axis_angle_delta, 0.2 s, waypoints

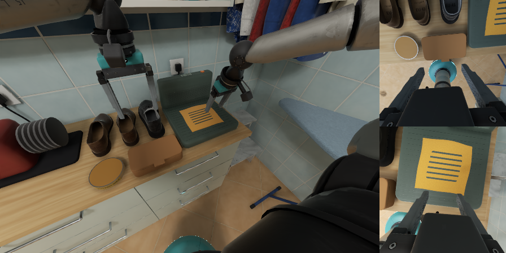R 435 -326 973, 35 1 -94, 4 -100 0, 60. L 399 -37 1079, 0 0 -100, 0 -100 0, 80. Camera 84 -36 1285, 65 -32 -69, -44 -90 0

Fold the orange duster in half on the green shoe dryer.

right position: 1.6 0.3 -1.0; rotation: 0.16 -0.98 0.10 3.0
left position: 0.0 0.0 0.0; rotation: -0.32 0.94 0.06 0.1
